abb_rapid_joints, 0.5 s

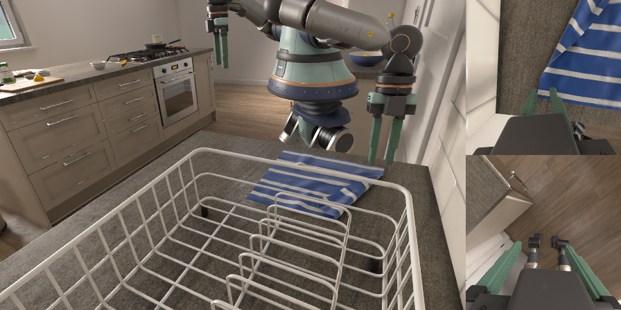R joints 122 -4 -102 73 -56 87 -108, 404 74 1093, 0 0 -100, 0 -100 0, 80. L joints 107 17 98 109 89 69 110, 204 608 945, 10 14 -98, 83 -56 0, 22. Torso joints 347. Camera 650 995 1236, -24 -85 -47, -95 30 -5
T_ROB_R: MoveAbsJ [121.6,-3.9,-102.3,72.7,-55.6,87.1,-107.8], vmax, fine, tool0;
T_ROB_R: g_MoveTo 80.0;
T_ROB_L: MoveAbsJ [106.8,16.8,98.3,109.4,88.5,68.9,109.6], vmax, fine, tool0;
T_ROB_L: g_MoveTo 22.5;
Set_torso [347.3];

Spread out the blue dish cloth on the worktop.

T_ROB_L: MoveAbsJ [106.2,17.3,99.5,110.5,90.0,68.0,108.7], vmax, fine, tool0;
